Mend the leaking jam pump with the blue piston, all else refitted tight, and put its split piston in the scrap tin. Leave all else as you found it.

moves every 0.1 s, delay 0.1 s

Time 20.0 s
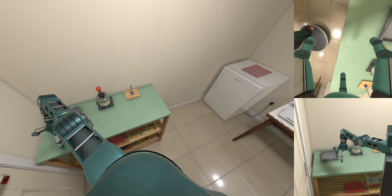C549 R377651304500600500491500600148t500416653i573542653m427542653e429585284

hold
R500502500
R500507500e500508500
R500515500e500517500
R500523500e500522500
R500527500e499519501
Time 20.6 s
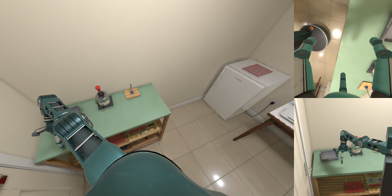C549 R377651304500600500491500600148t500416653i573542653m427542653e429585284

R500526500e499516501
R500522500e499518501
R500522500e500519500
R500522500e500521500
R500521500e500522500
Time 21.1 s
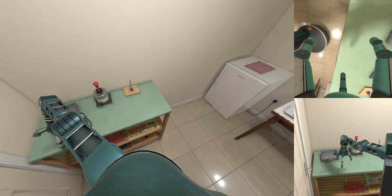C549 R377652304500600500491500600148t500416653i573542653m427542653e429583284

R500520500e500523500
R500521500e500522500
R500520500e501525500
R500516500e501528499
Re501518499
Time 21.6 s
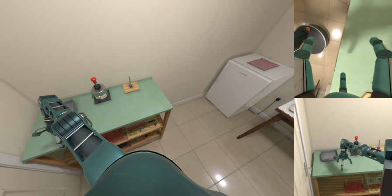C549 R377651304500600500491500600148t500416653i573542653m427542653e429585284

R500502500
hold
hold
hold
R498499508502497503500t500504500i497498500m503498500
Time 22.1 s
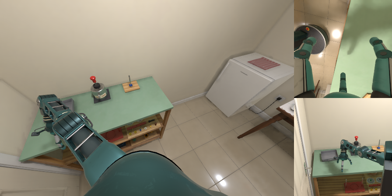C549 R377650304500600500491500600148t500416653i573542653m427542653e429585284

R496498518504493508500t500509500i492495500m508495500
R493493531507488513500t500512500i490494500m510494500
R492490540510484516500t500510500i491495500m509495500
R492485547513481518500t500507500i491495500m509495500
R495484549515478519500t500505500i491495500m509495500
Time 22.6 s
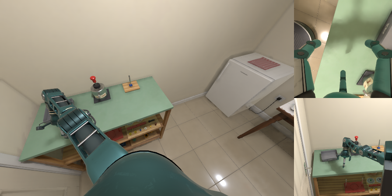C549 R373647317480597509473485595125t500429653i561535653m439535653e431584288

R498481548516476517500t500505500i491495500m509495500
R501480546516476515500t500506500i491495500m509495500
R504478543517476513500t500507500i490495500m510495500
R509478540517475511500t500508500i490494500m510494500
R513478536517474508500t500508500i490494500m510494500
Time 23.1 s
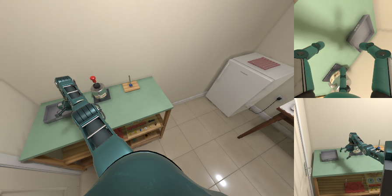C549 R373635344445581519444447564094t500440653i546527653m454527653e440586297

R517479533517475506500t500508500i490494500m510494500
R521480530518475503500t500508500i496497500m504497500
R526482528517474501500t500508500i495497500m505497500
R530483526517474499500t500511500
R534484525516475497500t500503500i494496499m506496499
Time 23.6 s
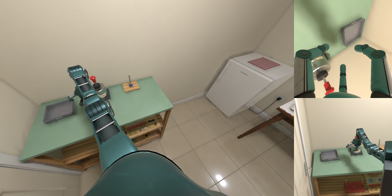C549 R385625360433573513429432514071t500453653i536521653m464521653e449587303

R537486523515475494500t500515496i479488493m521488493
R541487522515476492500t500504500i500500499m500500499
R545488519514476490500i505503501m495503501
R549489517513476488500
R552489516512477486500t500499500
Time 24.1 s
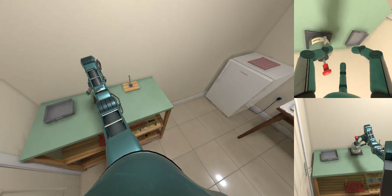C549 R407618370441580504424445465062t500460653i533519652m467519652e457588309

R556491515511478484500
R560491514509479483500
R563490513508480481500
R566488510507481479500
R568488508505482478500
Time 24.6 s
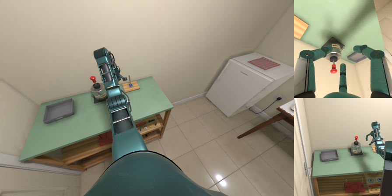C549 R439613377468595501432477431064t500460652i535520652m465520652e467589313

R566487506503484478500
R561487505502486480500
R547489503500489484500
R532493501500493489500
R515496500500497494500
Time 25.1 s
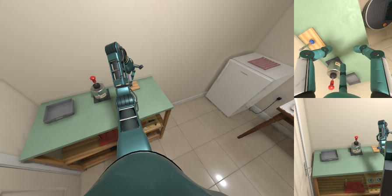C549 R468607380498600500445499416064t500460652i535520652m465520652e474590315

hold
R500500500
hold
R500500500 B501500501
B507500509
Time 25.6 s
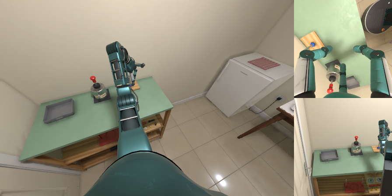C549 R469607380500600500446500416064t500460652i535520652m465520652e474590315

B519500523
R498501502 B533501540
B545502555
R496504505 B554503566
B559504571
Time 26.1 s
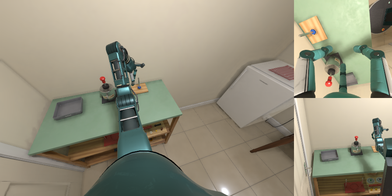C549 R469607380500600500446500416064t500460652i535520652m465520652e474590315

B559504571
B556504567
B549503558
B540502547
B528501532
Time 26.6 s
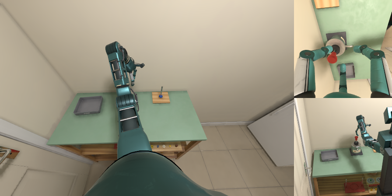C549 R469608379500600500446500416064t500460652i535520652m465520652e474590314

R502498497 B514501516
R503497497
hold
hold
hold
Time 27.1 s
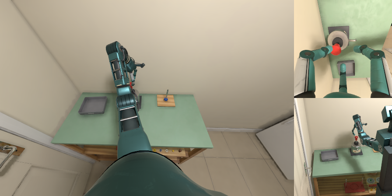C549 R469607380500600500446500416064t500460652i535520652m465520652e474590316

hold
hold
hold
R501499498
hold
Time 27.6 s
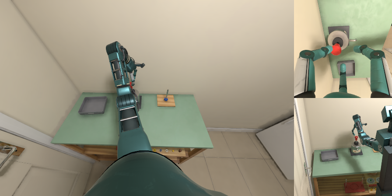C549 R469607380500600500446500416064t500460652i535520652m465520652e474590315

hold
R496506508 B500500500
R493513514500501500500
R491522518
R492528518500501500500
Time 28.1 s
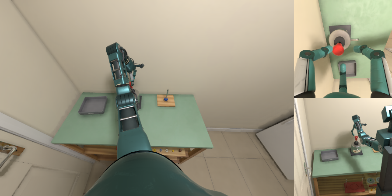C549 R467612384500600500445500417064t500460652i535520652m465520652e474588315

R494526512
R497520505501501500500t500503500i498499500m502499500
R499511500t500508500i493496500m507496500
Rt500512500i490494500m510494500
Rt500511500i490494500m510494500
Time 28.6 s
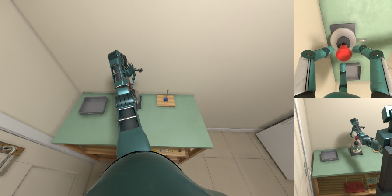C549 R465621387500600500444500417055t500465652i531518652m469518652e473589315

Rt500504499i494497499m506497499
Rt500515494i481489491m519489491
Rt500526487i468481480m531482480
Rt500531484i463479474m534480476
Rt500530483
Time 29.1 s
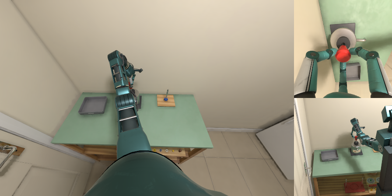C549 R465621387500600500444500417035t500474651i523514651m480512650e473589315

R500499500t500529484m531482478
R501494499i465479476m531482479
R502487499
R502480499
R501476500
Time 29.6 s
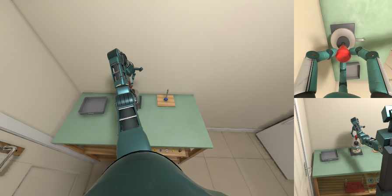C549 R466616387500600500444500417034t500474651i523514651m480512650e473587315

R501477500
R500482500
R496486500502499501500i465479475m531482478
R490486501505498502500
R483483502508496503500
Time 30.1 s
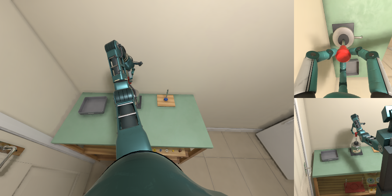C549 R464607387499600503445502416034t500474651i523514651m480512650e472583316

R477479501511494503500
R473480497512493503500t500529484i464478475
R472484494511492504500
R472490491509492503500i465478475
R474496489508492503500i465478475
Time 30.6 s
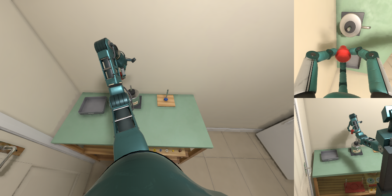C549 R451598386491597522455516412034t500474651i523513651m480512650e466589313

R475504487506492502500i465478475
R476511484504492501500i465478475
R477519482502492500500i465478475
R478526480501492500500i465478475
R480533477499492499500i465478475
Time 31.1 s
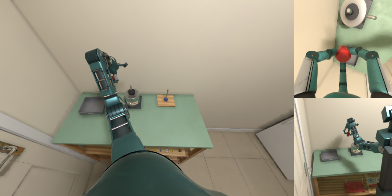C549 R438605378486595527468521408034t500474651i523513651m480512650e462601305

R482538474497492498500i465478475
R485545471495492497500i465478475
R488552468494492496500i465478475
R491559464492492494500i465478475
R495563461491493493500i465478475
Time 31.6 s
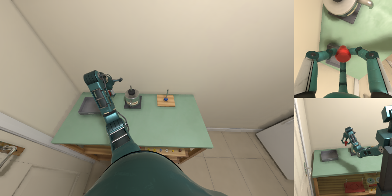C549 R431630362489598517483515403034t500474651i523513651m480512650e462618292

R499564460490493493500i465477475
R502560461490493493500i465477475
R504547468491495494500i465477475
R504533477493497496500i465477475m531481479
R502525488i466477475m531481479
